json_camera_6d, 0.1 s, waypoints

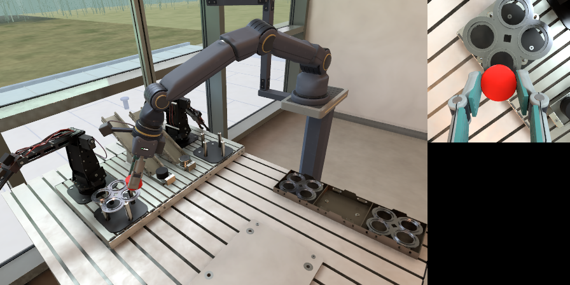R -207 91 695, -35 85 39, -23 -48 85, 39. Camera 571, -5 -86 -51
{"arm": {"position": [-0.207, 0.091, 0.695], "rotation": [-0.906, -0.208, -0.368, -0.233, -0.481, 0.845], "gripper": 0.039}}

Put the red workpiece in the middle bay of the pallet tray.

{"arm": {"position": [-0.134, 0.080, 0.689], "rotation": [-0.911, -0.206, -0.358, -0.222, -0.487, 0.845], "gripper": 0.001}}
